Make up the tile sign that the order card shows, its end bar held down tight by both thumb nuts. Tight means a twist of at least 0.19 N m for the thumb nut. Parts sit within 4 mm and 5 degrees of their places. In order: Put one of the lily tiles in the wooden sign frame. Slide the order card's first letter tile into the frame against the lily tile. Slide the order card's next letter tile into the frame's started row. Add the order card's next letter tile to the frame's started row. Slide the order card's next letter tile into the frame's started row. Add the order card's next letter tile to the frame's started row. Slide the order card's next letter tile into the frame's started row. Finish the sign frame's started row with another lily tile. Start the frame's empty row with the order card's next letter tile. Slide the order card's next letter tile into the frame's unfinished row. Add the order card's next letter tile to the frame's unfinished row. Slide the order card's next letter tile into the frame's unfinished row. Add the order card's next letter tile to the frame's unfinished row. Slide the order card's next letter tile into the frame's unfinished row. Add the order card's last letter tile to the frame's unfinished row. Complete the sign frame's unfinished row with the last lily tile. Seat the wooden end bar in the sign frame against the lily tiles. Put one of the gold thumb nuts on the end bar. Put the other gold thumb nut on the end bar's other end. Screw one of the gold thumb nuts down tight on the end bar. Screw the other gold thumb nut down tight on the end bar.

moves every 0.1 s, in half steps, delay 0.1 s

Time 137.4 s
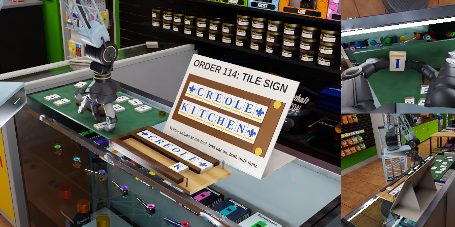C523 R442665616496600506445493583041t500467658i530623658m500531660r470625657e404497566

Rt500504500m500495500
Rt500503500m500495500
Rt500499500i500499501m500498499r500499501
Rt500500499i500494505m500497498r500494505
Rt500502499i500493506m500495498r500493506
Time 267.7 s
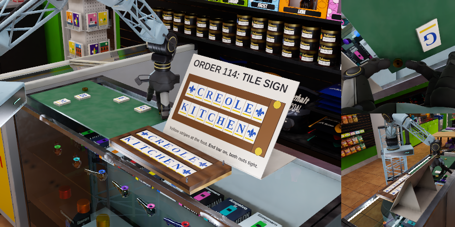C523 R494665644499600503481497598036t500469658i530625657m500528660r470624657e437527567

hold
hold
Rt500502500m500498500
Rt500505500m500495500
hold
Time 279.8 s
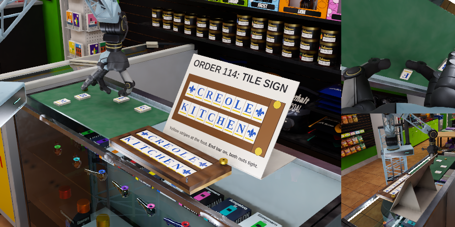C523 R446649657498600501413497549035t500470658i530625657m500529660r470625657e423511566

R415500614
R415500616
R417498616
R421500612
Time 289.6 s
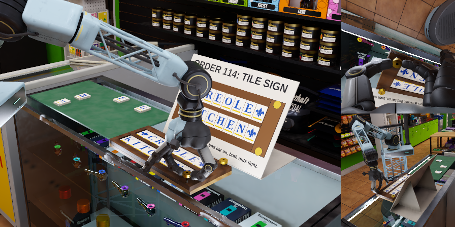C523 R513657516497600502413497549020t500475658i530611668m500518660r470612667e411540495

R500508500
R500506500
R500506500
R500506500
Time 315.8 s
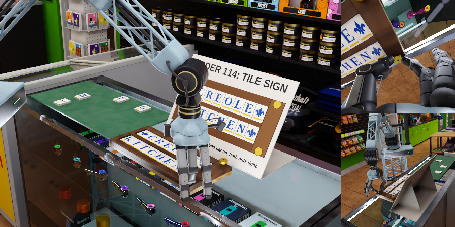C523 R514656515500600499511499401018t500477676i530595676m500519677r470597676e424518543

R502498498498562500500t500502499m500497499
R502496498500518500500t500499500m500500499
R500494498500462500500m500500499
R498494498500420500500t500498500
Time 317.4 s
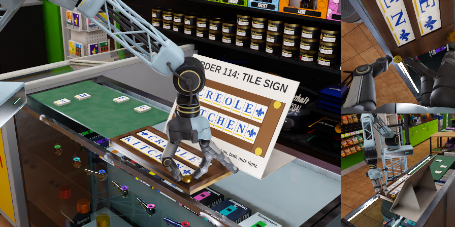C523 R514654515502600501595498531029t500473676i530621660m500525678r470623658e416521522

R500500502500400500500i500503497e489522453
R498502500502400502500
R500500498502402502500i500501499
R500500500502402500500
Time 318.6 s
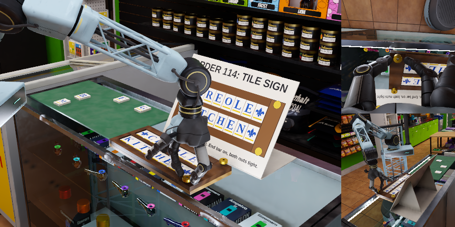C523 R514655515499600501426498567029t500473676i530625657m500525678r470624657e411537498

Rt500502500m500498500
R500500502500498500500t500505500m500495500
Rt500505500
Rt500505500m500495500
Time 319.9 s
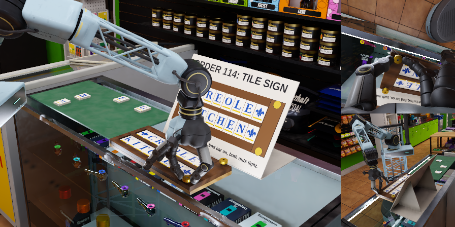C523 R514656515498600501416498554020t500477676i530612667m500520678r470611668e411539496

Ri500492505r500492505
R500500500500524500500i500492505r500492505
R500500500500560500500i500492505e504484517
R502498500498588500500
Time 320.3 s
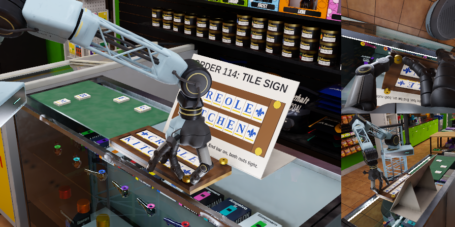C523 R514656515499600501422498563019t500477676i530602673m500520677r470602674e411538496

R502498500498596500500
R500498500500596500500e505474531
R500498500500596500500i500500499m500487496
R500500500500598500500
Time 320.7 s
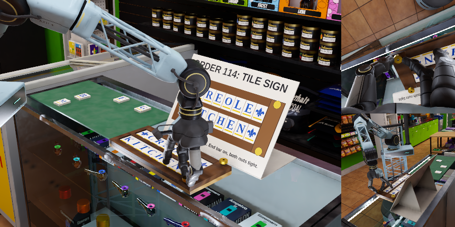C523 R514656515499600502478498597019t500477676i530598676m500520677r470600675e412533502

R502498502498600500500
R500498502498600500500i500497501e508474537
R500500500500600500500
R500500500500600500500
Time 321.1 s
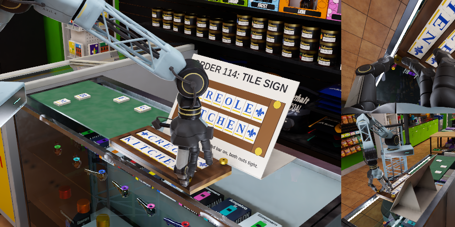C523 R514656515500600501546499589019t500477676i530596675m500520678r470599675e414528510

R500498500498600500500
R500500502498600500500
R502498502500598500500
R502498502500598500500
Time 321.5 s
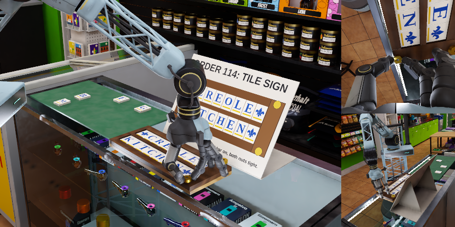C523 R514656515501600501593499538019t500477676i530595676m500519678r470599675e416523519

R502500502498600500500e512486541
R502498502498600500500
R502500500498600498500
R502500500498600498500
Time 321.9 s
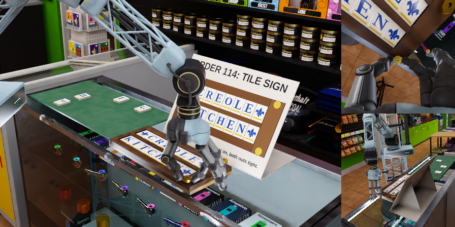C523 R514656515501600499592499461019t500477676i530595676m500519678r470599675e419519530

R502498502498602500500
R502498500500604500500
R502500500500604500500
R502498500498604500500
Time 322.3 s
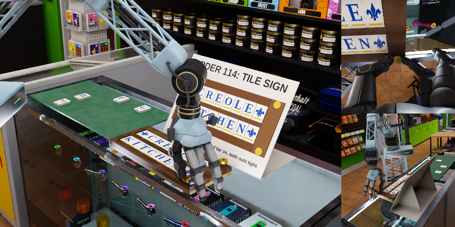C523 R514656515501600499551499414019t500477676i530595676m500519678r470599675e422518537

R502500500498604500500e516500542
R502500500498602500500t500509497m500490496
R500498500500574500500t500504499m500495499
R502496500t500499500m500501500
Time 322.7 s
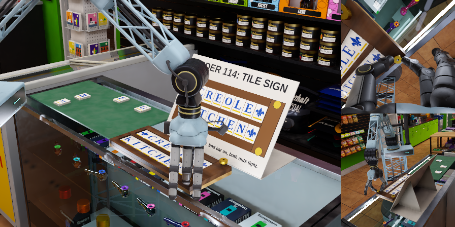C523 R514656515499600499478499403019t500477676i530595676m500519678r470599675e426518547

R502496498500478500500
R500496498500430500500t500498500
R498496500500404500500t500498500m500501500
R498496500500396500500t500497500i500502499m500503500r500502499
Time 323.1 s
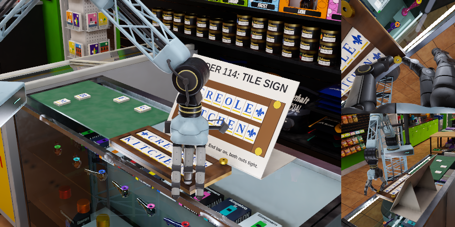C523 R514655515500600498504498400021t500476676i530595676m500520678r470599675e425518545

R500498500500396500500i500514493m500504500r500512492
R502502500502398500500i500520489m500504500r500518488e483506450
R500502500502398500500i500520488r500518487
R500500500502400500500i500516489r500514490
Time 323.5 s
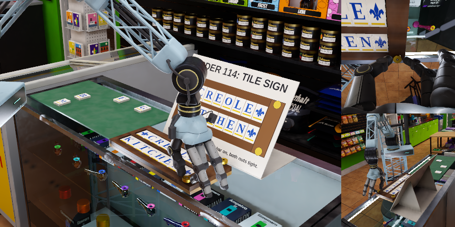C523 R514655515501600499570498428027t500473676i530610668m500524678r470613667e421518537

R500498502500400500500i500511491r500508493
R500500502500402500500r500505496e485510450
R500500500502400500500
R500500498502400500500i500502498
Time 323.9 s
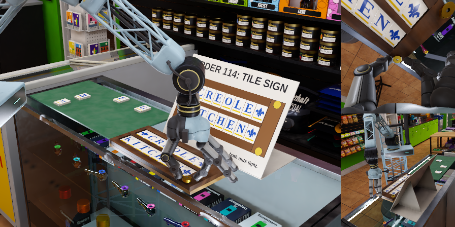C523 R514654515502600499600498490028t500473676i530623658m500525678r470624658e418519528

R500500500502400500500
R500500502500402500500
R500500500500402500500
R498502500500402500500
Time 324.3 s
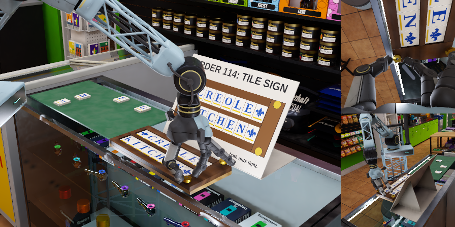C523 R514654515502600501582498557029t500473676i530624657m500525678r470624657e415522519

R500500500502400502500r500500499e489528453
R500500500502400502500
R500500500502400500500r500501499
R500502502500402500500
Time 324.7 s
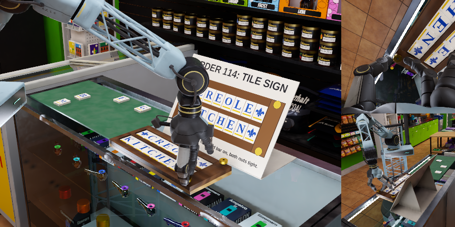C523 R514654515500600502525498597029t500473676i530624657m500525678r470624657e413527510

R498500502500402500500e492528461
R500500502500400500500
R500502498502402500500
R500504500502402500500
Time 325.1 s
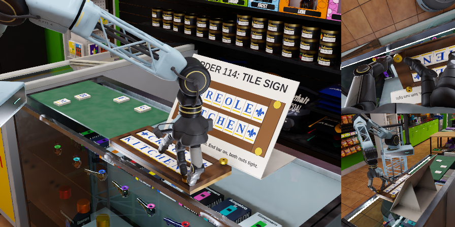C523 R514654515499600501457499590029t500473676i530624657m500525678r470625657e411533502

R500508500500406500500e495534467
R500506500500434500500e496524477
R498504500t500502500m500499500
R500500502500496500500t500505500m500496500
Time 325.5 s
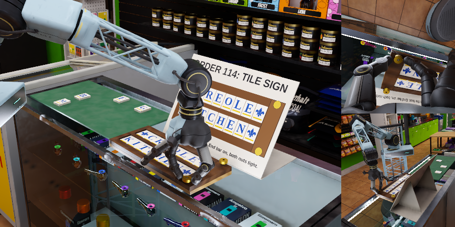C523 R514655515498600501416498554029t500473676i530624657m500525678r470625657e410539496

Rt500505500m500495500
Rt500505500m500495500
Rt500500499m500495500
Rt500503499i500499501m500496499r500499501
Rt500507498i500495505m500491497r500494505
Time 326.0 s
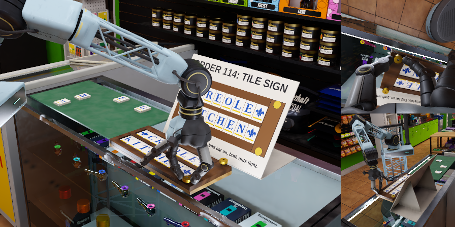C523 R514656515498600501416498554021t500476676i530624657m500521679r470625657e411539496

Rt500510497i500493506m500488495r500493506
Ri500493506m500488495r500493506
R500500500t500510497i500492506m500487495r500492506
Ri500492506r500492506
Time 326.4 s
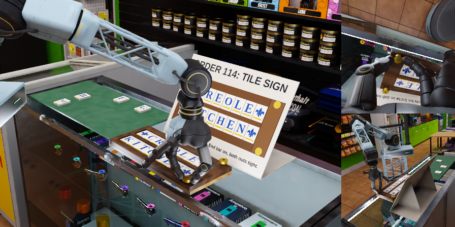C523 R514656515498600501416498555019t500478676i530618663m500520678r470618663e411539496

Ri500492506r500492506
Ri500492505r500492505
Ri500492505r500492505
R500500500500514500500
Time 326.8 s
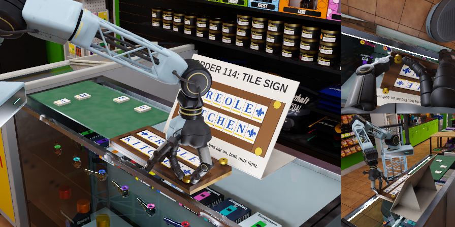C523 R514656515498600501416498555019t500478676i530608670m500520678r470607670e411539496

R500500500500548500500i500494504r500493504
R500500500500580500500
R500500502500594500500e505474529
R500500502498596500500i500500499r500497501
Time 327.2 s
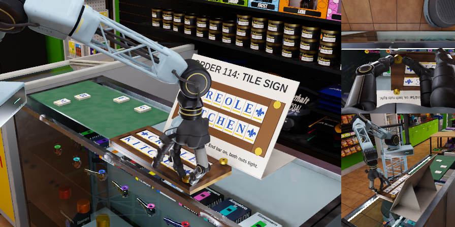C523 R514656515499600502450498586018t500478676i530601674m500520678r470600674e411535500

R500500502498596500500
R500500502500598500500i500501499r500498501
R500500502500600500500i500496502r500497501e507476533
R500500502500600500500
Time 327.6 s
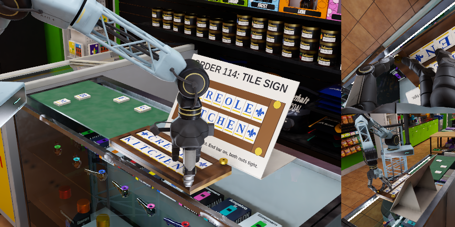C523 R514656515500600502507498600018t500478676i530602673m500519678r470598675e413530506

R500500502500600500500
R500500502500600500500
R502500502500600500500i500498501
R502500502500598500500
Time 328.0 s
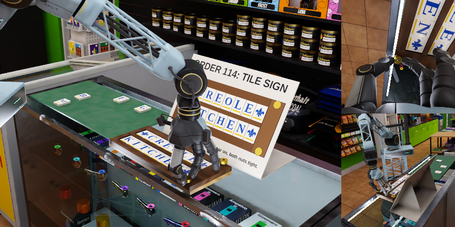C523 R514656515501600501570498571018t500478676i530597676m500519677r470595676e415526514

R502500502498598500500e512482541
R502500502498600500500
R502500502500600500500
R502500500500600498500
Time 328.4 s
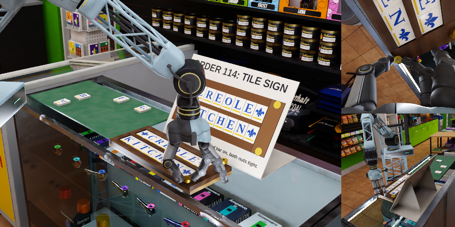C523 R514656515501600500600499509018t500478676i530596676m500519677r470595676e417522522

R502500500498600498500
R502500502498600500500
R504500502498602500500
R504500500500604500500e516496542
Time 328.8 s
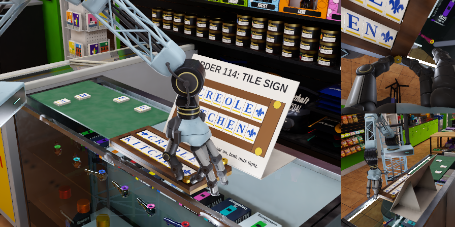C523 R514656515501600499582499442018t500478676i530596676m500519677r470595676e420519532

R502498500498604500500
R502500498498604500500
R502500500498604500500
R502500500498604498500
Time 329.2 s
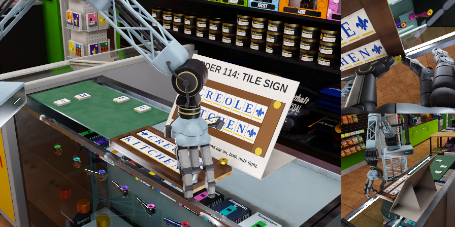C523 R514656515500600498522498402018t500478676i530596676m500519677r470595676e423518541

R502498498498584500500t500505498m500494498
R502496498500546500500t500501500m500499500
R502496498500496500500t500499500m500500499
R500496498500444500500m500500499e487496470
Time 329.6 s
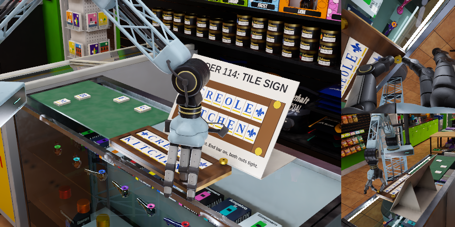C523 R514655515499600499475499403019t500478676i530596676m500520678r470595676e426518548

R500496500500410500500t500499500m500501500
R500498498500396500500t500498500m500501500
R500498500500396500500t500496499m500504500
R500500500502396500500t500496499m500503500
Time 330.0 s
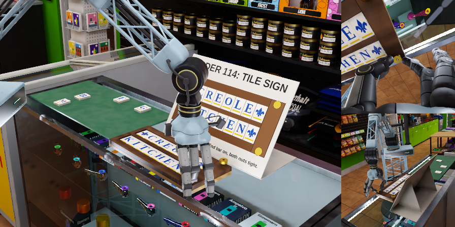C523 R514655515501600498535498406022t500475676i530596676m500521677r470595676e423518542

R500500500502398500500t500497500i500507497r500507497
R500500498502400500500t500499500i500516491m500501500r500516491
R500500502500400500500i500517490m500501500r500517490e483508452
R500500502500400500500i500513491m500501501r500516490
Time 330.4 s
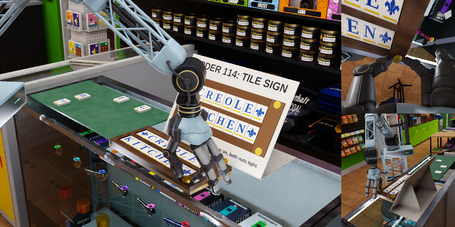C523 R514655515501600499588498452028t500472676i530606671m500523677r470605671e420518533

R500500500502402500500i500511491m500501501r500513490
R500500500502402500500i500510492r500511491
R500500500500400500500i500509493r500508494
R498500500500400500500
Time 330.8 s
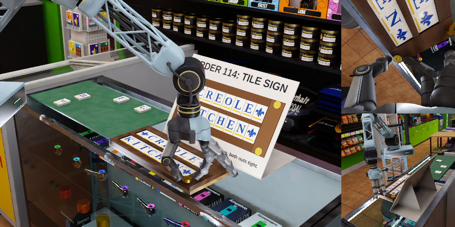C523 R514655515502600500598498520029t500472676i530621660m500525678r470621660e417521524

R500500500500402502500i500502498e487522450
R500500500502402502500
R500502500502400500500
R500500500502400500500i500503497
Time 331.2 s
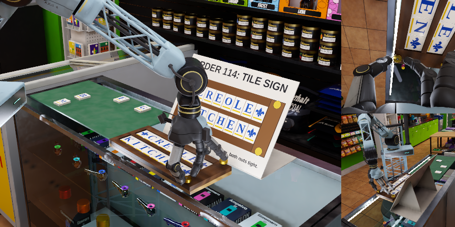C523 R514655515501600501562499579029t500472676i530622659m500525678r470624657e414525514

R498500502500400500500
R500500500500402500500
R500502502502402500500
R500500500502404500500e492532461
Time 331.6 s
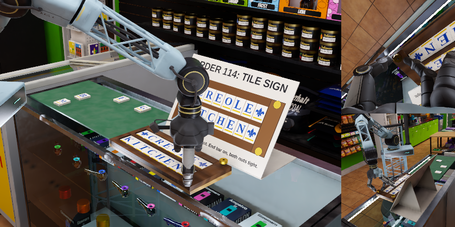C523 R514655515500600501496499600029t500472676i530622660m500525678r470624657e412529507

R500502500500404500500
R498504500500404500500
R500506502500404500500e496534465
R500506500500422502500
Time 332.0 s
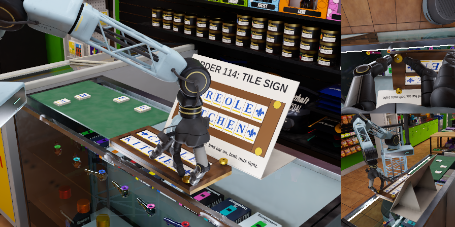C523 R514655515499600501434498575029t500472676i530622659m500525678r470624657e411535499

R500506500500458500500
Rt500503500i500503497m500496500
R500500502500500500500t500505500m500495500
Rm500494500
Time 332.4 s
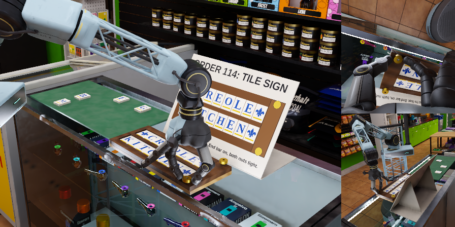C523 R514656515499600501416499554026t500474676i530622660m500523678r470624657e410539496

Rt500505500i500503497m500498500
Rt500501500m500498499
Rt500503499i500502498m500493497r500498501
Rt500506498i500499501m500487496r500495505
Rt500508497i500495504m500485495r500493506
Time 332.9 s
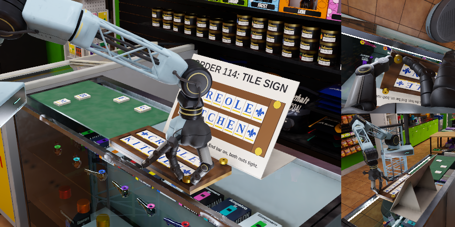C523 R514656515498600501416498554021t500477676i530620661m500521678r470623658e411539496

Ri500493506r500492506
Rt500508497i500492506m500486495r500492506
Ri500493505r500492506
Ri500495503r500492505
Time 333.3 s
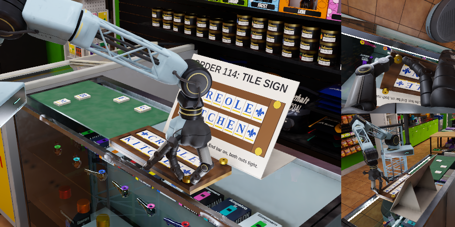C523 R514656515498600501416498554019t500477675i530610669m500520678r470613666e411539496

Rr500492505
R500500500500504500500i500501499r500492505
R500500500500534500500r500492505
R500500500500570500500
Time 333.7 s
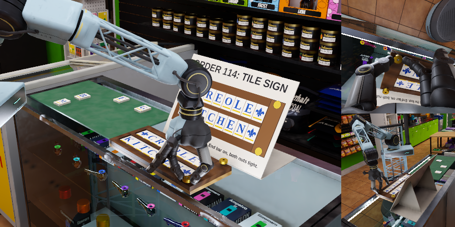C523 R514656515498600501418498557019t500478675i530603673m500520678r470604672e411539496

R500500500500592500500
R500500500500596500500e503472528
R500498500500596500500
R500500500498596500500
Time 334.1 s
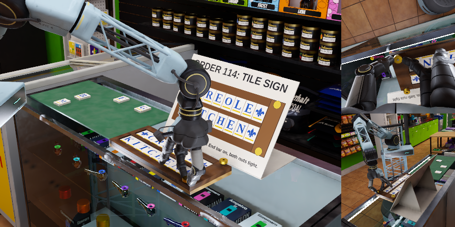C523 R514656515499600502466498594019t500477675i530603673m500520678r470600675e412534501

R500500502498598500500
R500500502500600500500e506474535
R500498500500600500500
R500500500500600500500
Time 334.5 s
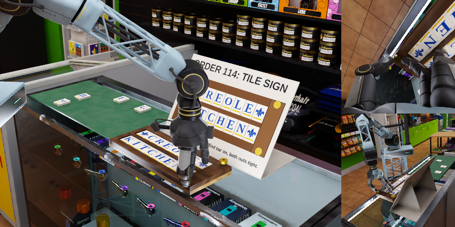C523 R514656515501600502535498594019t500477676i530603674m500519678r470600675e413529509

R500500500498600500500
R500498500500600500500
R500498500500600500500e510482539
R500498500500600500500
